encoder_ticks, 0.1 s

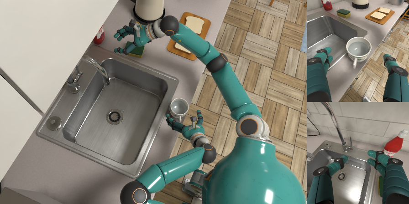R joints 82 70 -9 83 -106 74 -90, 707 -353 248, 78 30 -55, 36 -93 0, 46, tips 0 -32 146, 12 31 147, -12 31 147. L joints 130 20 -84 126 -143 74 5, 342 -229 97, 50 -66 -55, -80 -60 -2, 125, tips 0 72 146, 12 -71 147, -12 -71 147. Torso joints 375. Camera 393 188 1102, 9 -39 -92, -92 -39 8
2978,2848,1941,2992,838,2885,1028,46,0,-32,146,12,31,147,-12,31,147,3530,2280,1096,3479,418,2886,2106,125,0,72,146,12,-71,147,-12,-71,147,375

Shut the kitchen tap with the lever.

2966,2845,1940,2993,836,2878,1027,47,0,-32,146,12,31,146,-12,30,146,3551,2299,1135,3514,465,2910,2108,126,0,72,146,12,-71,147,-12,-71,147,382
